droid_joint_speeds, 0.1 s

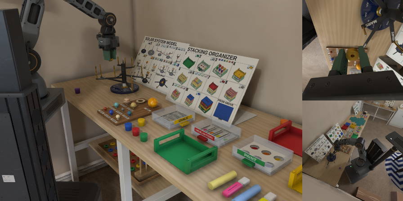R joints 50 14 110 0 56 -102, 325 -314 982, 0 0 -100, 79 -61 0, 28. Torso joints 469. Base. Camera -1048 -607 1285, 93 6 -37, 5 -100 -2

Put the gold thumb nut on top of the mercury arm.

[-0.10, 0.21, -0.41, 0.00, 0.20, -0.55, 0.74, 0.000, 0.000, 0.000, 0.00]
